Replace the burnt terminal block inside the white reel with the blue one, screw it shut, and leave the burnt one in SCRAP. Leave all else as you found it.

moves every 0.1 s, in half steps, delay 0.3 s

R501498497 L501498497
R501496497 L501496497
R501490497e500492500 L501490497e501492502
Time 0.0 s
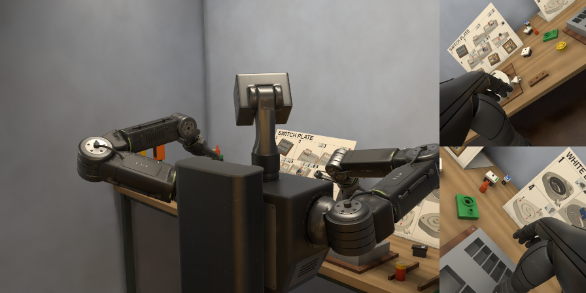C512 R600639657500600500568500573081t513490603i518589604m503589605r489590602l476588586e626584576 L491611672500600500432500427081t513510603i518411604m503410605r489410602l476412586e419580608

R501482497e500484500 L501482497e500482500
R501472497e500472500 L500472496e500472500
R500462496e499464503 L500462496e500462500
R498452497e498454501 L498452497e500454500
R498444497e498450501 L499442498e499450503
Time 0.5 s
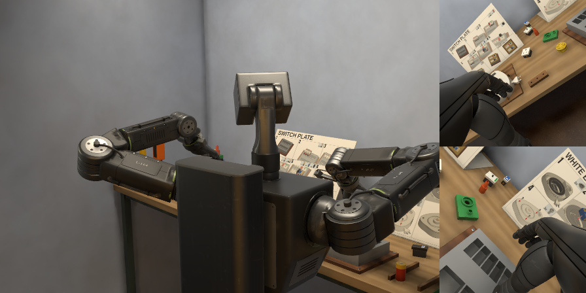C512 R600638657500600500568500573081t513490603i518589604m503589605r489590602l476588586e626582576 L492610672500600500432500427081t513510603i518411604m503410605r489410602l476412586e419579608

R499438498e498446501 L501438497e500448504
R501440497e500446500 L501438497e500448504
R501440497e500446500 L501442497e501446502
R501448497e500448500 L501448497e500448500
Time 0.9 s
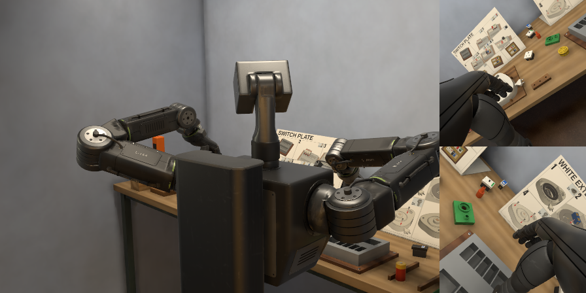C512 R600631657500600500568500573081t513490603i518589604m503589605r489590602l476588586e626575576 L491604672500600500432500427081t513510603i518411604m503410605r489410602l476412586e419572608

R501448497e498450501 L500448496e500450500
R501452497e498452501 L500450496e500452500
R501452497e500454500 L500452496e500454500
R501452497e500454500 L501452497e499454503
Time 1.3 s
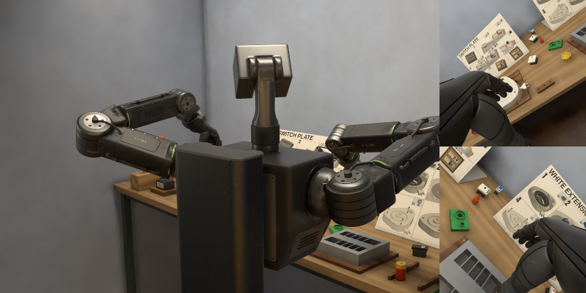C512 R599621657500600500568500573081t513490603i518589604m503589605r489590602l476588586e626566576 L491594672500600500432500427081t513510603i518411604m503410605r489410602l476412586e419563608

R501452497e501454502 L501452497e499452503
R501448497e501450502 L501448497e499448503
R500444496e498446501 L500444496e500444500
R500446496e498446501 L500444496e500446500
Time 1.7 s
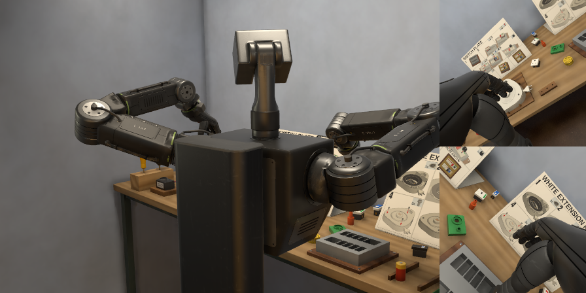C512 R600613657500600500568500573081t513490603i518589604m503589605r489590602l476588586e626557576 L491585672500600500432500427081t513510603i518411604m503410605r489410602l476412586e419555608

R500448496e498448501 L500448496e500448500
R501446497e498448501 L501446497e499450503
R499446498e498450501 L501446497e499450503
R499448498e498450501 L501448497e501450502
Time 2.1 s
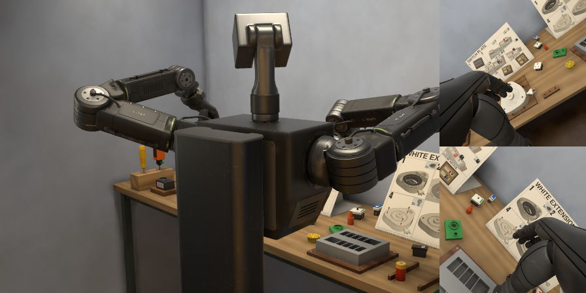C512 R600603657500600500568500573081t513490603i518589604m503589605r489590602l476588586e626548576 L491575672500600500432500427081t513510603i518411604m503410605r489410602l476412586e419546608

R500454496e499454503 L500454496e500452500
R500452496e500452500 L500452496e500450500
R500448496e500450500 L500446496e501450502
R501448497e498452501 L501448497e501450502
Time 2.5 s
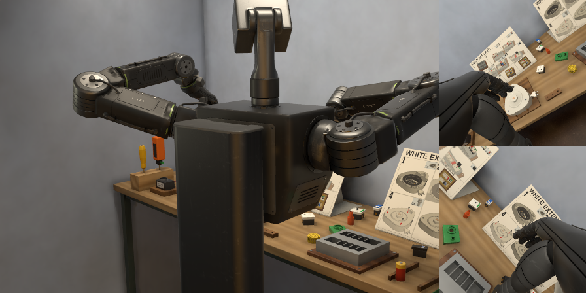C512 R600594657500600500568500573081t513490603i518589604m503589605r489590602l476588586e626540576 L491566672500600500432500427081t513510603i518411604m503410605r489410602l476412586e419537608

R501454497e499456503 L501454497e499454503
R501450497e501452502 L501452497e499452503
R501446497e501448502 L500446496e498448501
R500442496e500444500 L500440496e500444500
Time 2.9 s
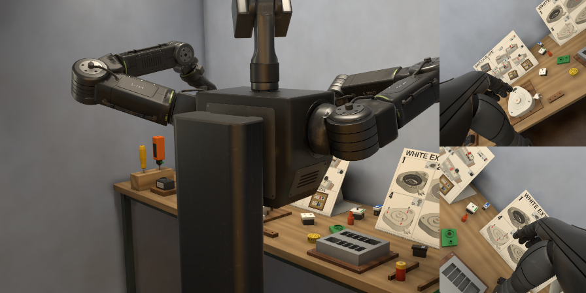C512 R599587657500600500568500573081t513490603i518589604m503589605r489590602l476588586e626531576 L491559672500600500432500427081t513510603i518411604m503410605r489410602l476412586e419529608

R500446496e498448501 L500446496e500446500
R500448496e498450501 L500448496e501448502
R501450497e498450501 L501450497e501450502
R501450497e498452501 L501450497e501452502
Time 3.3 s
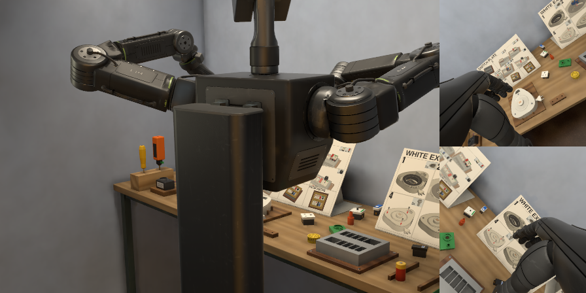C512 R600578657500600500568500573081t513490603i518589604m503589605r489590602l476588586e626522576 L491551672500600500432500427081t513510603i518411604m503410605r489410602l476412586e419520608

R501454497e498456501 L501454497e501454502
R500458496e501460502 L500458496e498458501
R500466496e502462503 L500466496e497456499
R500476496e499472503 L500476496e497466499
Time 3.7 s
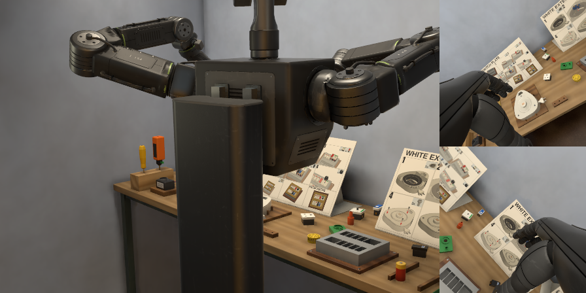C512 R600568657500600500568500573081t513490603i518589604m503589605r489590602l476588586e626514576 L492541672500600500432500427081t513510603i518411604m503410605r489410602l476412586e419511608

L500486496
R501494497
L501496497
hold
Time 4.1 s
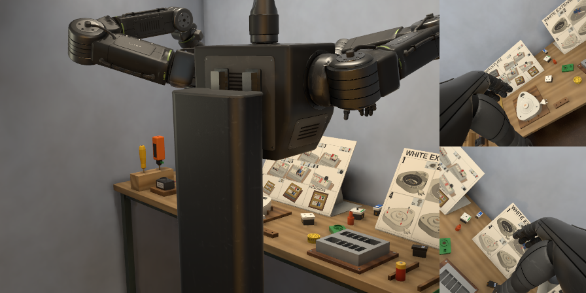C512 R600562657500600500568500573081t513490603i518589604m503589605r489590602l476588586e626507576 L491535672500600500432500427081t513510603i518411604m503410605r489410602l476412586e419504608

hold
hold
L519520489500504500500
L540546481500510500500
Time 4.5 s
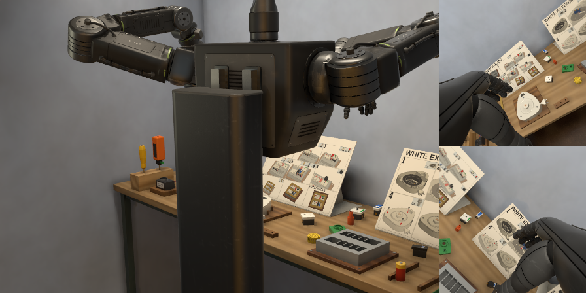C512 R600562657500600500568500573081t513490603i518589604m503589605r489590602l476588586e626507576 L491534672500600500432500427081t513510603i518411604m503410605r489410602l476412586e419503608

L559570474500514500500
L550558479500514500500
L530534484
hold
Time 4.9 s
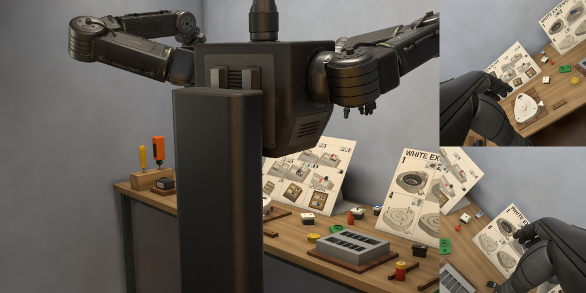C512 R600562657500600500568500573081t513490603i518589604m503589605r489590602l476588586e626506576 L495539670500600500429499429081t513510603i518411604m503410605r489410602l476412586e419503609

hold
hold
hold
hold
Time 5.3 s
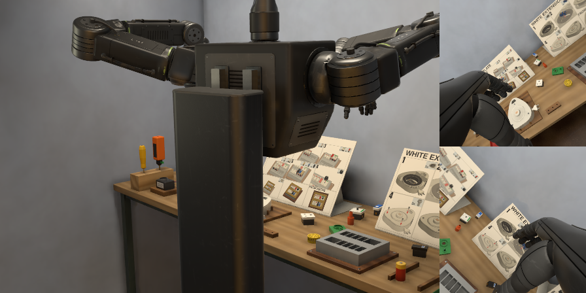C512 R600562657500600500568500573081t513490603i518589604m503589605r489590602l476588586e626506576 L501545669499600500426499433081t513510603i518411604m503410605r489410602l476412586e420503613

hold
hold
L500496496
hold
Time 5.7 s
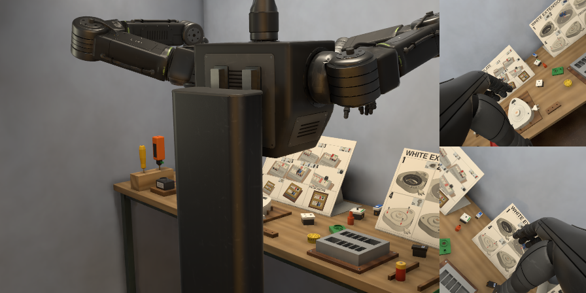C512 R600562657500600500568500573081t513490603i518589604m503589605r489590602l476588586e626506576 L500545668500600500426500433081t513510603i518411604m503410605r489410602l476412586e420503613

hold
R500498496
hold
hold
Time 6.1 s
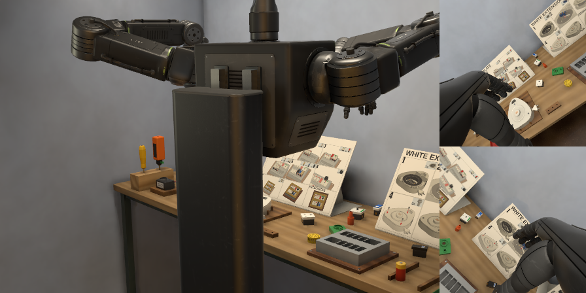C512 R600562657500600500568500573081t513490603i518589604m503589605r489590602l476588586e626506576 L500545668500600500426499433081t513510603i518411604m503410605r489410602l476412586e420503613

L503500498
L509508507501504502500
L521522520501510506500
L539542537503518510500e520516593
L560566550504524514500e532530628
L580592555505530513500
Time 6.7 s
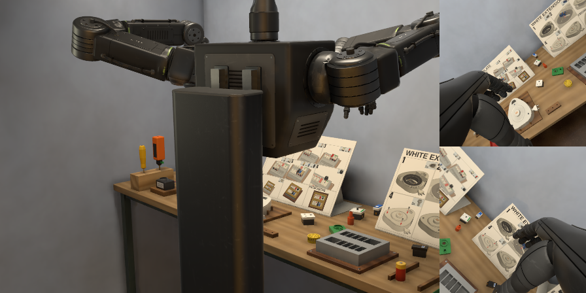C512 R600562657500600500568500573081t513490603i518589604m503589605r489590602l476588586e626506576 L501545669500600500426499433081t513510603i518411604m503410605r489410602l476412586e420503614

L595612550504532511500
L604626533503532510500
L604628515503530505500
L594620497504526502500
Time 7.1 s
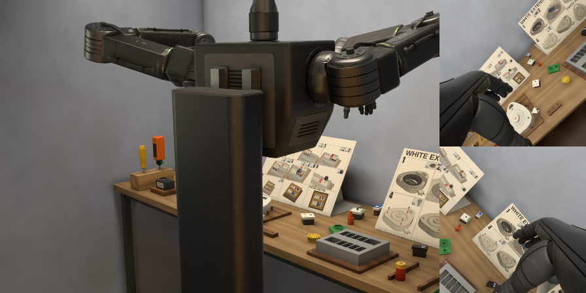C512 R600562657500600500568500573081t513490603i518589604m503589605r489590602l476588586e626506577 L509555677492600501418495443081t513510603i518411604m503410605r489410602l476412586e425507633

L577598489503520501500
L552568485502514499500
L528536488
hold
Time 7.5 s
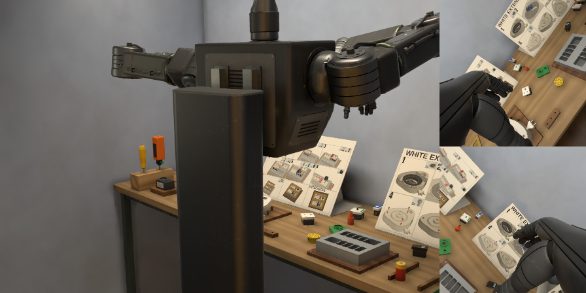C512 R600562657500600500568500573081t513490603i518589604m503589605r489590602l476588586e626506576 L526577682488599504409491459081t513510603i518411604m503410605r489410602l476412586e438522655

L504502495
hold
hold
hold
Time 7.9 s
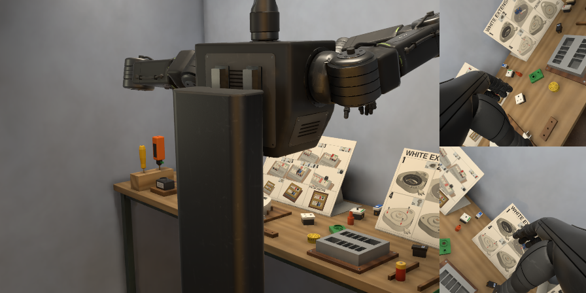C512 R600562657500600500568500573081t513490603i518589604m503589605r489590602l476588586e626506576 L533586681489599505407491465081t513510603i518411604m503410605r489410602l476412586e443529660

L504504495
L517522490500504500500
L538550482499508498500
L564584466499514498500e553584526
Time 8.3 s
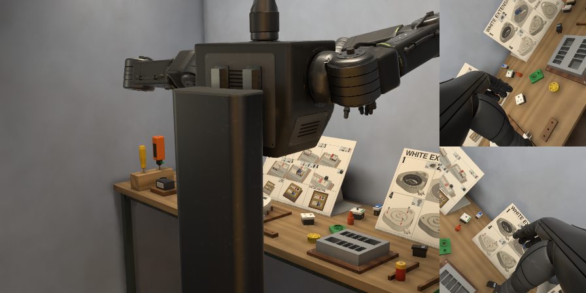C512 R600562657500600500568500573081t513490603i518589604m503589605r489590602l476588586e626506576 L533586681489599505407491465081t513510603i518411604m503410605r489410602l476412586e443530660

L586614446498518497500e572620522
L602634418497520495500e585644510
L610644392495520491500e592660487
L609638370494520490500e592658466
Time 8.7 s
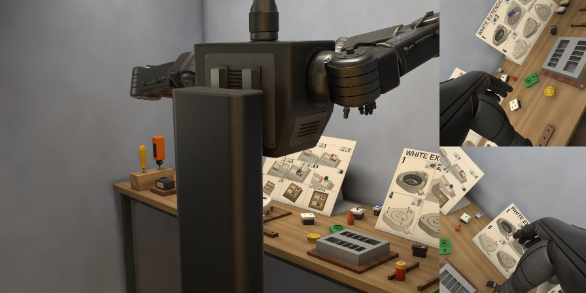C512 R599562657500600500568500573081t513490603i518589604m503589605r489590602l476588586e626506576 L541596677490599505405492470081t513510603i518411604m503410605r489410602l476412586e448536663

L600622359496518489500e585646447
L587596364496514489500e573622440
L568568384497510490500e558594442
L545542419498506492500
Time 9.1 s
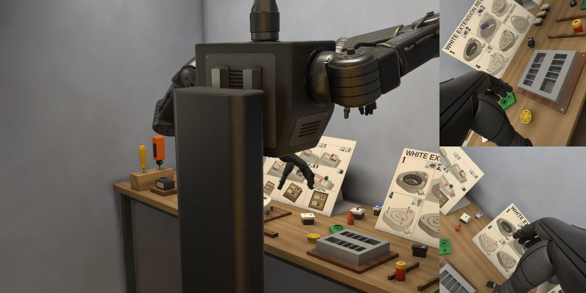C512 R600562657500600500568500573081t513490603i518589604m503589605r489590602l476588586e626506576 L559620660494600502402495482081t513510603i518411604m503410605r489410602l476412586e463562662

L523520453
hold
hold
hold
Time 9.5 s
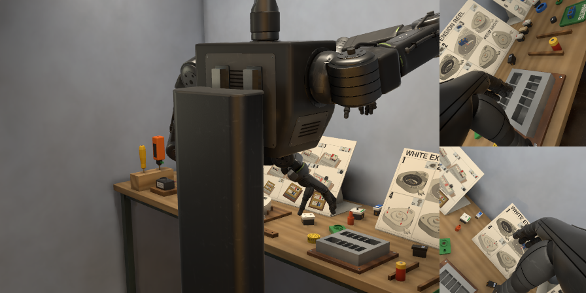C512 R600562657500600500568500573081t513490603i518589604m503589605r489590602l476588586e626506577 L570632642499600500401499487081t513510603i518411604m503410605r489410602l476412586e473580653

hold
hold
B501501500
B502504502
B505509504
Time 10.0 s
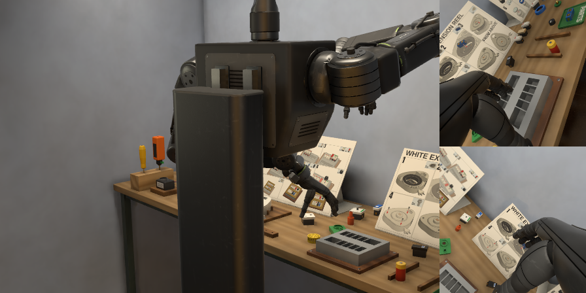C512 R600562657500600500568500573081t513490603i518589604m503589605r489590602l476588586e626506577 L571632641500600500401500488081t513510603i518411604m503410605r489410602l476412586e474581651

L498500501 B508514506
B511519508
B514524511
B517529513
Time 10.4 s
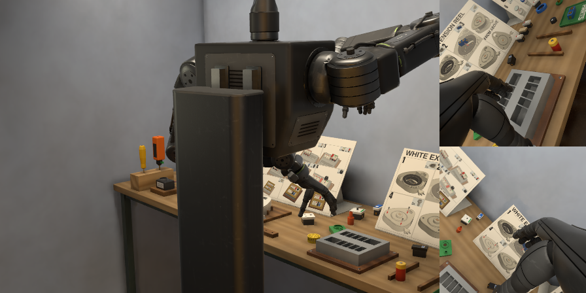C512 R599562658500600500568500573081t513490603i518589604m503589605r489590602l476588586e625506579 L570632642500600500401500487081t513510603i518411604m503410605r489410602l476412586e473581653

B519534514
B521538516
B524542518
B526546520
